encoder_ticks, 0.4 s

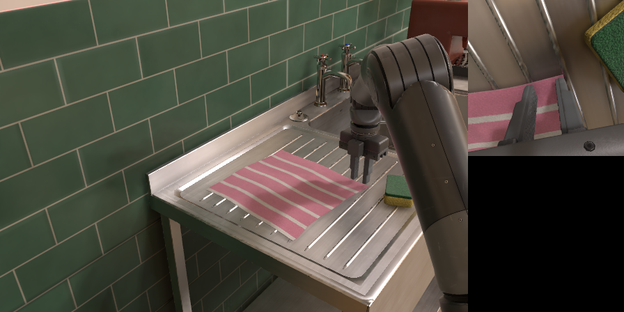R joints 31 38 -25 85 17 61 37, 482 -477 26, -1 -1 -100, -99 11 1, 24. Camera 77 450 619, 59 -65 -47, -76 -65 -5
2401,2486,1762,3012,2243,2738,2464,24

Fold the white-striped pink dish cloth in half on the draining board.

2405,2492,1767,3020,2251,2722,2458,24
